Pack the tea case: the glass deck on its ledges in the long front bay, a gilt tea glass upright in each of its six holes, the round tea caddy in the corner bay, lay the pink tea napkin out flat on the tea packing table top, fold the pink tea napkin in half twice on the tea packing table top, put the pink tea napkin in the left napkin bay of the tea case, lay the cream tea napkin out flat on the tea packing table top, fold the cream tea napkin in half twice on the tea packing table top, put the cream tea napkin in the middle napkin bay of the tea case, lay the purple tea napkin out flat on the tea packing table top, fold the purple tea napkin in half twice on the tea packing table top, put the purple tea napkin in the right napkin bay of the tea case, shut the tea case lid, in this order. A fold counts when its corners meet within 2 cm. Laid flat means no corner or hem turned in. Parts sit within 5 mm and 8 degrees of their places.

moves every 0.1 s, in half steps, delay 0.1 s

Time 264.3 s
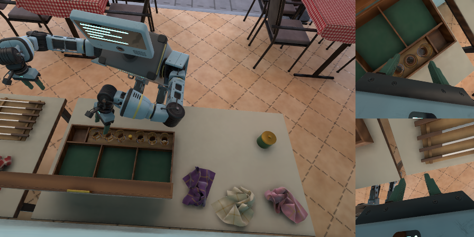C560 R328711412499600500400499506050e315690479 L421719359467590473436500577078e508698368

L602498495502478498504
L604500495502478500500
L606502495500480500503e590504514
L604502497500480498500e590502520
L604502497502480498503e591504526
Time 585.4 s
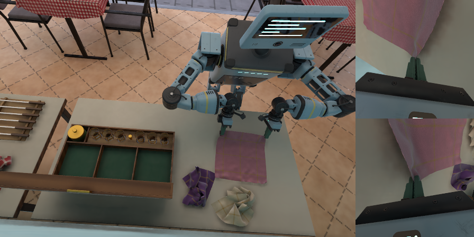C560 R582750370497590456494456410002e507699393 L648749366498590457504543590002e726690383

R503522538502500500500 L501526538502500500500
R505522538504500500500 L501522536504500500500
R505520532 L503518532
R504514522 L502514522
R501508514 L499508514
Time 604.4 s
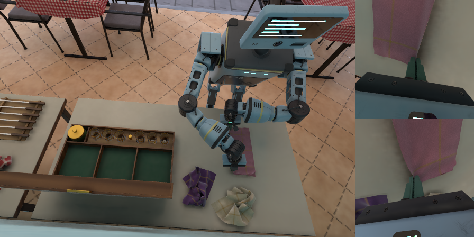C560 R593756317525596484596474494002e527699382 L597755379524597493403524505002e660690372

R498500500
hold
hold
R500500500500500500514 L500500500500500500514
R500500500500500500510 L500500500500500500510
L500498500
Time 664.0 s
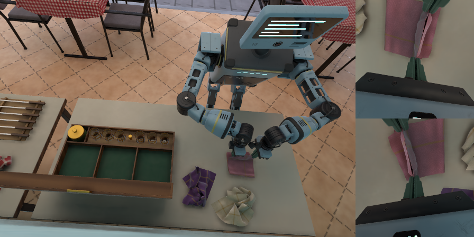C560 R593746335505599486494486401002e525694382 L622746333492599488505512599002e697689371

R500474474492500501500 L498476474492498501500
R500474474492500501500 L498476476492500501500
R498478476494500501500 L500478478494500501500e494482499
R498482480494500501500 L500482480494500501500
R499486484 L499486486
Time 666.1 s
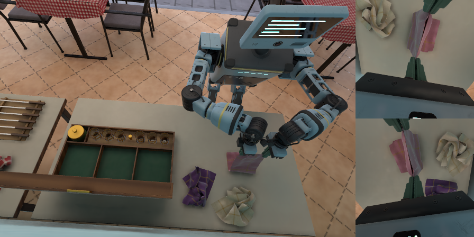C560 R593715328506599488494488401002e531677380 L621715326492599490505510599002e691673370

R499450514 L501450514
R502450518 L502450518
R502452518 L502452522
R502452518 L502452522e507470507
R502452520e501468506 L500452520e503478506
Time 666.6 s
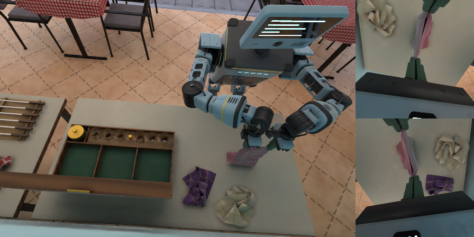C560 R593702333506599488494489401002e530671381 L622701331492599491505510599002e692666372

R502452520e499458508 L500454520e503472508
R502452522e497454510 L502454524e503470508
R502456528e495462510 L502456528
R503468534e493478509 L503470534
R503474538e489476511 L503474538
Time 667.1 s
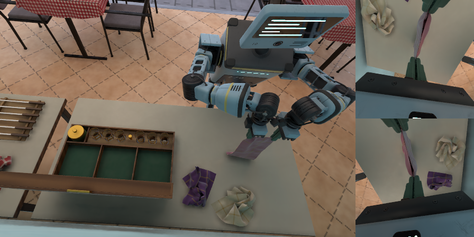C560 R594690340506599488494488401002e529661383 L622690338492599491505510599002e693660373

R502480542e481468518 L506480542
R502486546e481474516 L506484546
R502490550e485486511 L502490550e519480510
R504490552 L502490550e519470514
R504492550 L504492550e519478512
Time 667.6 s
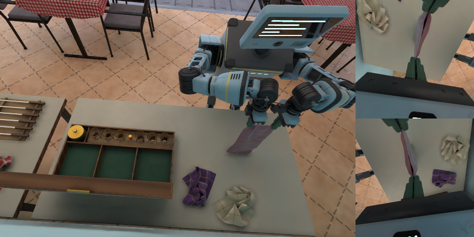C560 R595686353506599488494488401002e524655387 L623686351493599490505510599002e698655376

R504490546 L504492546
R503492540 L503494540
R502494526 L500496528
R499498516 L499498516
hold
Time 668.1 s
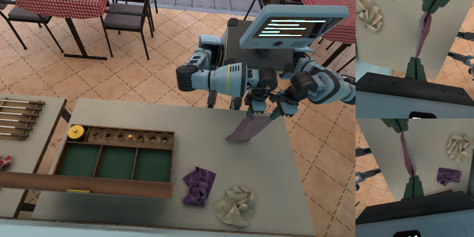C560 R595684362506599488494488401002e522654388 L623684360492599491505510599002e701653377

L500500502
hold
hold
hold
hold
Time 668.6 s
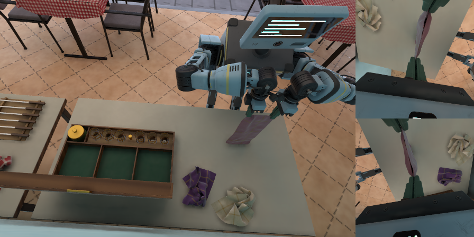C560 R595684363506599488494489401002e522654388 L623684360492599491505510599002e701653377

hold
hold
hold
hold
hold
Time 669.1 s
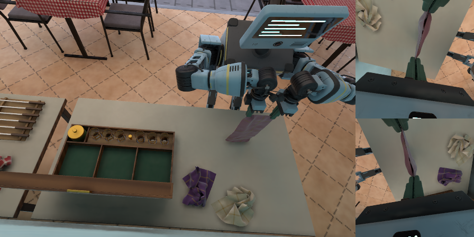C560 R595684362506599488494489401002e522654388 L623684360492599491505510599002e701653377

hold
hold
hold
hold
hold
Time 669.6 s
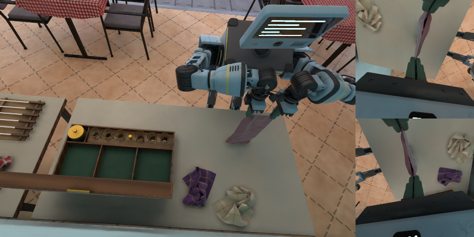C560 R595684362506599488494489401002e522654388 L623684360492599491505510599002e701653377

hold
R500504498 L500502496
R499508492502500500500 L499506492
R497512484 L499512486502500500500
R496516478504500500500 L498516478504500500500
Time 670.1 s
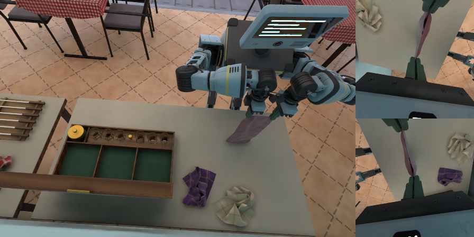C560 R595686361506599489494490401002e522655388 L623686359492599491505509599002e700654377

R498522474504500500500 L498520472504500500500
R499524470504502500500 L499524470504500500500
R497524468504502500500 L499524468504500500500
R497524468504500500500 L497522466504500500500
R497524468504500500500 L497520468504500500500
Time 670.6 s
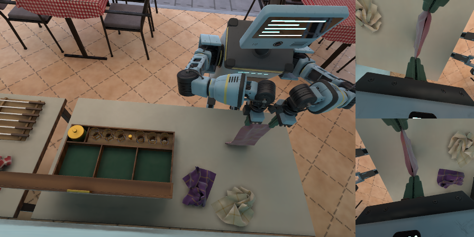C560 R594691354506600493493494400002e524659386 L623691351493600495505505600002e698658375

R497522468504500500500 L499522468504500500500e490508495
R497522470 L499522468
R497522468502500500500 L499522468502500500500
R497522468 L497520466
R497522468502500500500 L497520466502500500500
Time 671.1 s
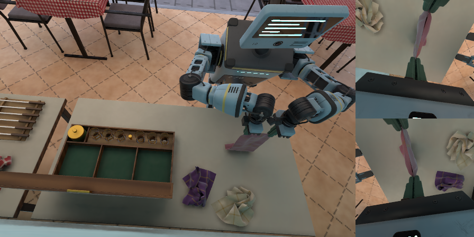C560 R594698345506600497494497400002e526663384 L622697342493600499505502600002e695661374

R495520468 L497522468
R495520468502500500500e512504495 L497522468502500500500
R497520470 L497522470
R497520470 L499522470
R499524468 L499522470
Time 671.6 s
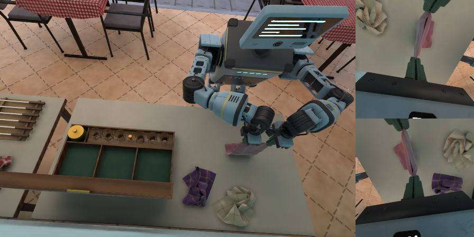C560 R593703336507600498494499400002e530665382 L622703333493600501506500600002e691665372

R499526470 L498524472
R497526470498500502500 L498526472
R497526470 L500526472498498500500e488506497
R500526472498500500500 L498526472
R502526474 L498526472496500500500
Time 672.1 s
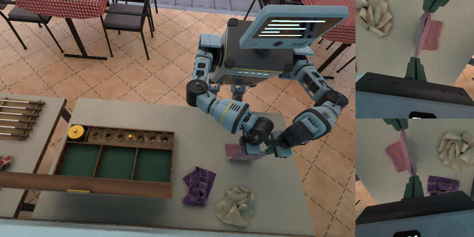C560 R593710328506600498494498400002e534669380 L621710325493600500505500600002e687668371

R498526474498500500500 L498530472
R496526472496500500500 L500526472
R498524474 L498524474498500500500
R498518480 L496520478
R499514486 L499514484
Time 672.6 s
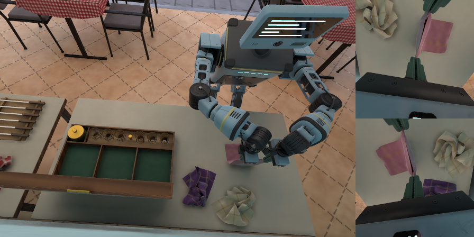C560 R592718320506600496494496400002e538673378 L621718317493600498505502600002e682672370

R499510490 L501508492
L502504496
hold
hold
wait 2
R500504502 L500504502
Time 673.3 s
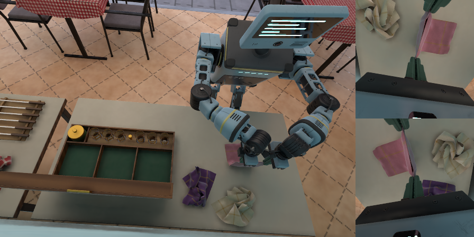C560 R592719319506600495494496400002e539674378 L621719316493600498505503600002e681673370

R498508504498500500500 L498508504498500500500
R497514506 L497514508
R495520508496500500500 L497520512496500500500
R495526512 L495524516494500501500
R497526516496500500500e473506508 L496526518
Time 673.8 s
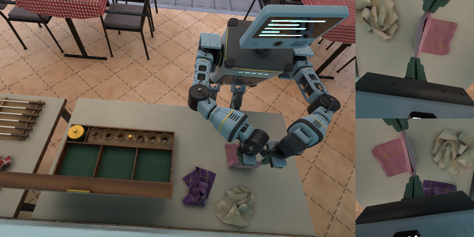C560 R592723321506600493494493400002e535677379 L620723318493600495505505600002e685675370

R498526520494500501500 L496528520496500500500
R498526520 L498526524494500501500e522504500
R498528520496500500500 L500524524
R498526522494500501500 L500522524496500500500
R500526524 L500526524496500500500
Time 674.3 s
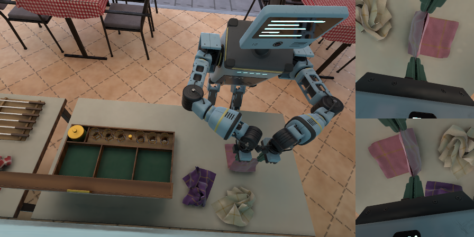C560 R591729325505599489494489401002e529679380 L619729324492599491505509599002e689677370

R498526522496500500500 L498526524494500501500
R500526522494500501500 L500526524494500501500
R500526522494500499500 L498526524496500500500
R500524522496500500500 L498524524496500500500
R500524522496500500500 L498524526496500500500
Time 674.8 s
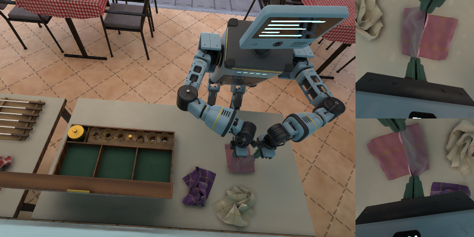C560 R591737332505598483494484402002e523683382 L619737331492599486505515599002e695681370

R500524524496500500500 L498524524496500500500
R500524524496500500500e485504507 L498524524496500500500
R500524524496500500500 L498524526496500500500
R498524524496500500500 L500526526496500500500
R498526524496500500500 L500526526
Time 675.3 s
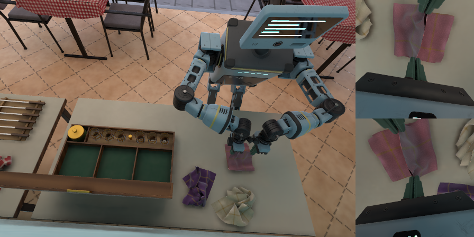C560 R591743338505598480494480402002e520684384 L618743338492598482505518598002e697683371

R500526524 L498524526496500500500e506504501
R500524522496500500500 L498524526
R498522522 L500524526496500500500
R498522522496500500500 L500524524
R500518518 L500518520498500500500
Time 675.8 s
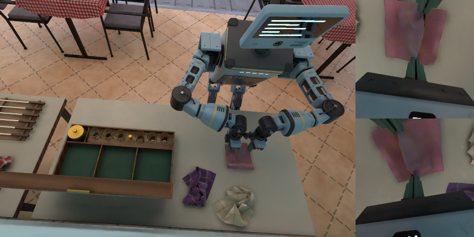C560 R590750345505597477494477403002e517688385 L618750345492597478505522597002e698686371

R499514514 L501514514
R499508508 L501510508498500500500
hold
R500502500498500500500
hold
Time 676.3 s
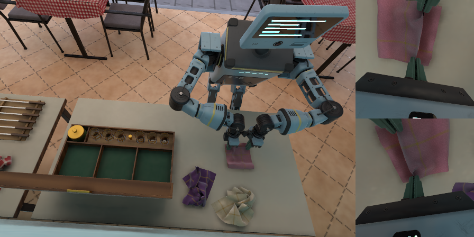C560 R590753348505597475494475403002e516690386 L618753348492597477505524597002e699688371

R500500500
hold
hold
R500500502
R500500502498502500500 L500500502498500500500
R499502506496502500500 L501502506496500500500
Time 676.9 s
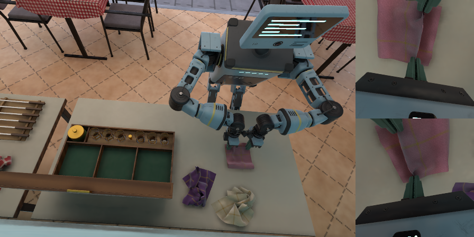C560 R590753348504596474494474404002e516690386 L618753348492597476505524597002e699688371

R499506510496500500500 L501504508496500500500
R501508510494498501500 L501506510494500501500
R501508510494500501500 L501508512494500499500
R501506512494500501500 L501508512494500499500
R503506514492500501500 L501506512492500501500
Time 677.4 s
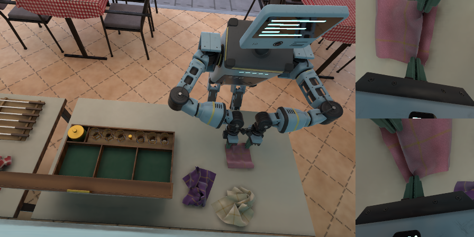C560 R590755351504595470494470405002e515691387 L618754351492596472505529596002e699688371

R503506512492500501500 L501506512494500501500
R501504508 L501506510496500500500
R501504506498500500500 L501504506496500500500
R500502504498500500500 L500502504
hold
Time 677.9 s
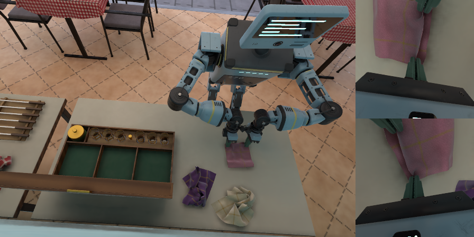C560 R590756353504594465494466406002e514692387 L619756353492594467505533594002e699689371

hold
hold
R500500500500500500514 L500500502500500500507
R500498502500500500516 L500498502500500500516
hold
R500498502498500500511 L500496500500500500510
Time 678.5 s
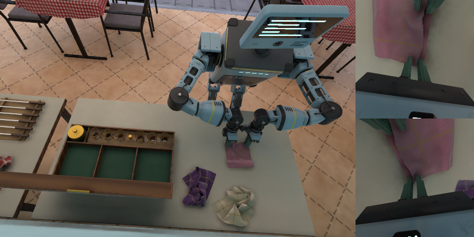C560 R590756353504594465494465406018e514692387 L619756354492594467505533594018e699689371

R502498502 L500498502
R502496502500500500508 L500498502500500500508
L500498502
R500498500
hold
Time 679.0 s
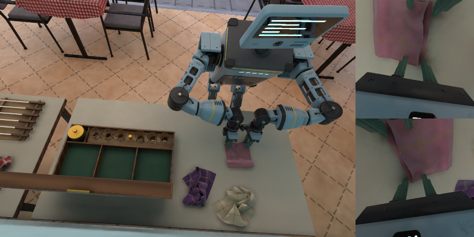C560 R591755354504593465494465407036e514692387 L619755354492594467505533594036e699689371

R500498500 L500498500
R500496500502500500500 L500496502
R500494502 L500494502502500500500
R500488502506500499500 L500488502506500499500
R500482504508500499500e498482498 L500482502508500499500e502484500
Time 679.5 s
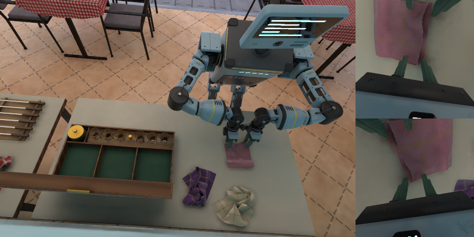C560 R591754354504594467494467406036e514691387 L619753355492595469505531595036e699688371

R498480502510500499500 L500480502510500499500e504484500
R498480502512500499500 L500480502512500499500e502488500
R500482498516500499500 L500482496516500499500e502492500
R499486494518500498500 L499486492518500498500e496490498
R501492488522500498500 L499490486522500500500e494496499
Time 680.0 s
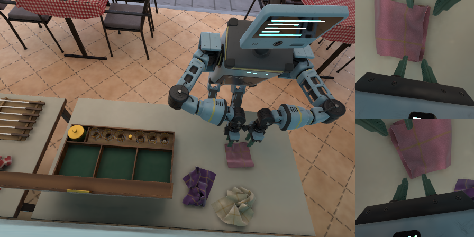C560 R591749354505597478494478403036e514687387 L619749354492598480505521598036e700685371

R503496486524500498500 L498494482522500500500
R503496484522500498500 L498496480522500498500
R499498488518500500500 L499498484518500498500
R499498492512500499500 L499498490512500499500
R501498494506500499500 L499500494508500499500
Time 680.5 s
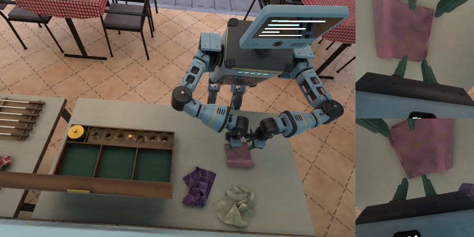C560 R591747351506600497494498400036e518687384 L618747350493600499505501600036e697686371

hold
R500500500502500500500 L500500498
hold
hold
R500504498 L500502500500500500504
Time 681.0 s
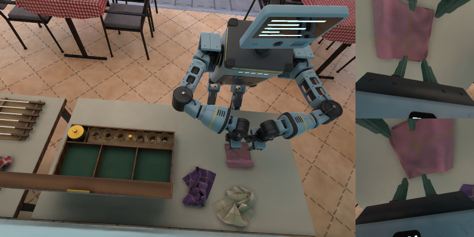C560 R591747350506600499494500400036e519687384 L618747349493600501505499600036e696686371

R500508498500498500504 L500506500500498500500
R500514496 L498514498
R499518494498496500506 L498518496500496500505
R501522494498494500500 L498522496500494500500
R501524492500494500504 L498524496500494500504
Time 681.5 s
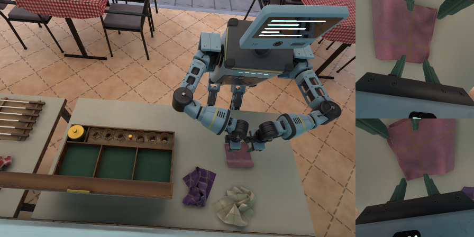C560 R591751349506600499497499400045e520689384 L618751349493600501502499600045e695688371

R501524492500494500500 L498522496500494500500
R501520494500494500500 L500520496500494500500
R500514496500496500500 L500516496500496500500
R500508498 L500510498
hold
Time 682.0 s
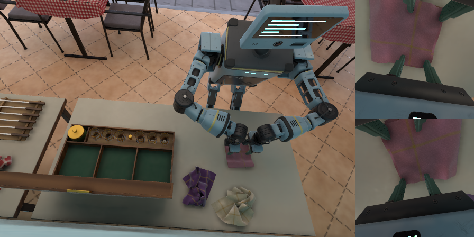C560 R591756348506600499501499400049e521692384 L618756348493600501498499600049e694691371

R500500500500500500504
hold
hold
R500500500500500500495
hold
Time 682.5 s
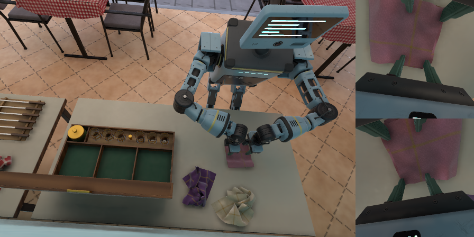C560 R591756348506600499501499400050e521692384 L618756348493600501498499600049e694691371

R500500500500500500490
hold
R500500500500500500510
hold
hold
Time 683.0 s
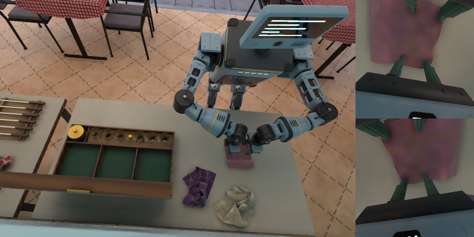C560 R591756348506600499501499400050e521692384 L618756348493600501498499600049e694691371

hold
R500504500 L500504500
R500510500 L500510500
R500514500 L498514500
R500516500 L498516500
R500514500 L500514500
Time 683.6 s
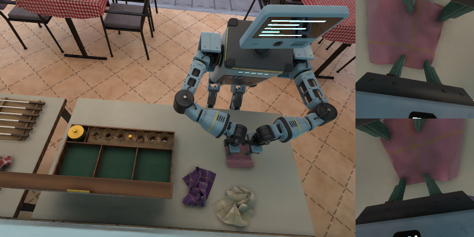C560 R591758348506600499501499400050e521693384 L617758348493600501498499600049e694692371

R500514500
R500510498 L500510500
hold
R500508500 L500508500
hold
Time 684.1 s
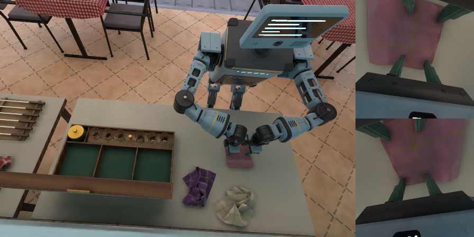C560 R591758348506600500501500400050e521693384 L617758348493600500498500600049e694692371

R500506498 L500506500
hold
R500506500500500500493 L500506500500498500495
hold
L502508500502500500500
hold
